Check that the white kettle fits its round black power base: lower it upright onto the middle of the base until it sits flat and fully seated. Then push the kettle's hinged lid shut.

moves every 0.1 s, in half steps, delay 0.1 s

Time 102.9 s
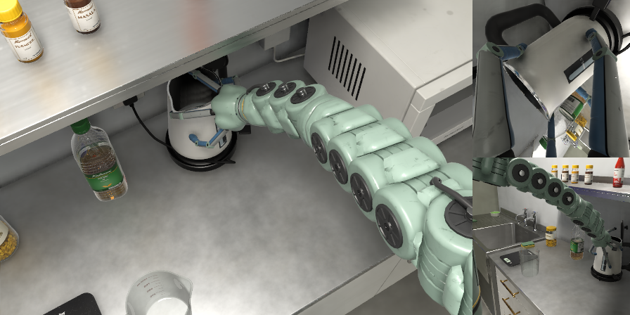C558 R473729423441564549445512417119t500418691i603466689m537550691r469543691l381461682e537647347

R498512502m477468495r519472494
R498512502506500497500r518472494
Rr518472493
Rr518472493
Rm478468495r518472494
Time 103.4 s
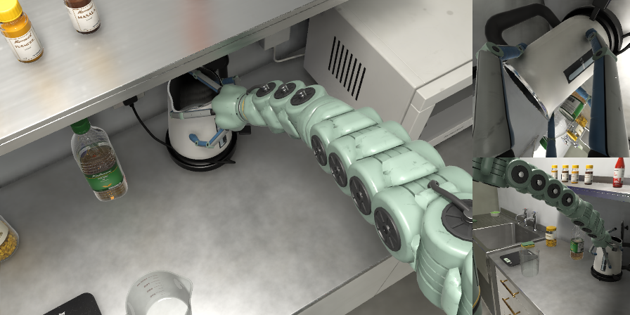C558 R473730423440564549445512417119t500418691i603466689m536550691r469543691l381461682e537648347

Rm478468495r518472494
R498510500m478468495r518472493
R498504500m478468495r518472493
R498496500m478468495r518472493
R496482500m478468495r518472494
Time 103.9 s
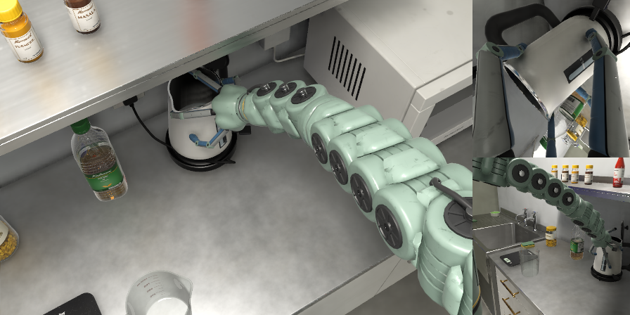C558 R473730423441564549445512417119t500418691i603466689m536550691r469543691l381461682e537647347

R501466506m478468495r518471494
R512450513m478468495r518471493
R528452519m478467495r518471493
R541466523m478468495r517471493
R541478525m478467495r517471493
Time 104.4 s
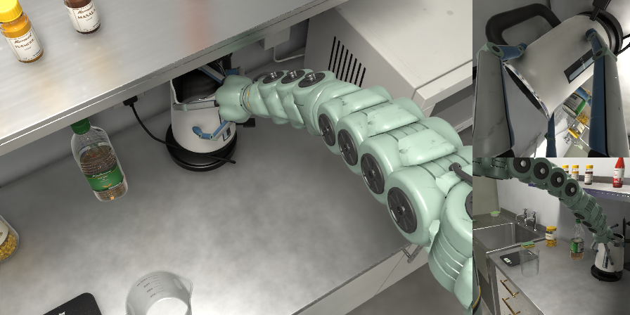C558 R476723425441564549445513417119t500418691i603466689m536550691r469543691l381461682e539639349

R537488522m478468495r517471493
R526490517m478468495r517471493
R518490514m478468495r517471493
R509490511m478467495r517471493
Rm478467495r517471493
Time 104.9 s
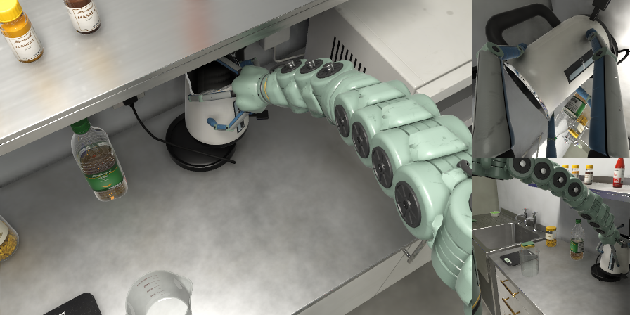C558 R484722429441564549445513417119t500418691i603466689m536550691r469543691l381461682e545639351

Rm478467495r517471493
Rm478467495r517471493
Rm478467495r517471493
Rm478467495r517471493
R502492502m478467495r517470493
